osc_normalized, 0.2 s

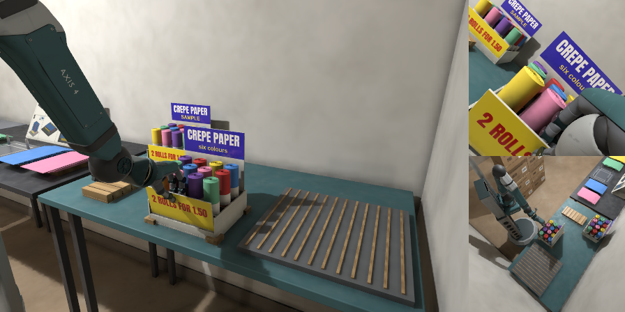R 266 -441 93, 13 -34 -93, 39 -85 37, 0, tips 14 40 124, 20 53 125, 4 53 126. Base. Camera -367 -142 432, 75 -58 -32, -62 -79 0

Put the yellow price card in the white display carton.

[0.005, -0.004, -0.003, -0.035, -0.013, -0.002, 1.00, 0.000, 0.000, 0.000, 0.000, 0.000, 0.000, 0.000, 0.000, 0.000, 0.000, 0.000, 0.000]
